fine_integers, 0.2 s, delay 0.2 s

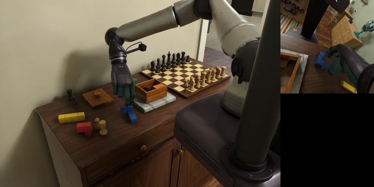R 468 156 78, 0 1 -100, -98 20 0, 39, tips 15 20 124, 24 74 125, 7 74 125, -10 40 66, -21 39 60. Base. Camera -211 449 537, 77 -39 -51, -46 -89 -1
46788,15603,7787,-19844,24266,48,3875,1456,2022,12430,2363,7391,12526,673,7404,12547,-978,3992,6608,-2107,3864,5972,0,0,0

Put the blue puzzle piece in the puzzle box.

46888,15584,7126,-20256,23952,65,3879,1474,2072,12434,2360,7399,12524,671,7412,12543,-983,3983,6606,-2082,3862,5969,-17,-8,-1
